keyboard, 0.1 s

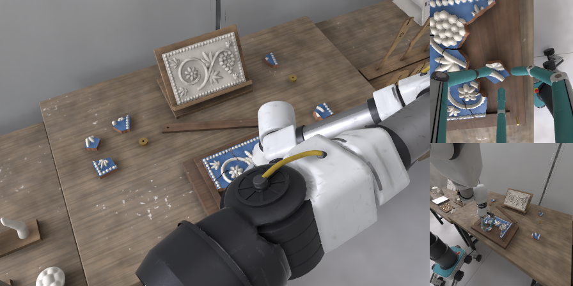R 132 922 463, 0 100 0, -20 0 -98, 39, tips 0 -27 199, 23 13 199, -22 13 199. Base. Camera 997, 0 84 55, 100 0 0

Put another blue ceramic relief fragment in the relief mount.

> r1 s2 e4 x8 thumb 0 4 -1 index -5 -3 -1 middle 5 -3 -1
